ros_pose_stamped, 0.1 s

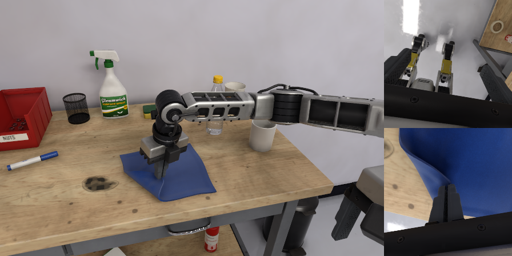R 538 -487 950, 14 -12 -98, -91 -41 -8, 2. L 335 -66 1111, 0 0 -100, 0 -100 0, 110. Camera 596 43 1407, -22 -83 -51, -97 25 2
right_pose: {position: {x: 0.5381, y: -0.4868, z: 0.9503}, orientation: {x: 0.836, y: -0.542, z: 0.090, w: 0.013}}
right_gripper: {position: 0.0024}
left_pose: {position: {x: 0.3350, y: -0.0655, z: 1.1111}, orientation: {x: 1.000, y: 0.000, z: 0.000, w: 0.000}}
left_gripper: {position: 0.1100}

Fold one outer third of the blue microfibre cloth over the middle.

right_pose: {position: {x: 0.5087, y: -0.4878, z: 0.9514}, orientation: {x: 0.747, y: -0.661, z: 0.076, w: 0.004}}
right_gripper: {position: 0.0030}
left_pose: {position: {x: 0.3351, y: -0.0655, z: 1.1109}, orientation: {x: 1.000, y: 0.000, z: 0.000, w: 0.000}}
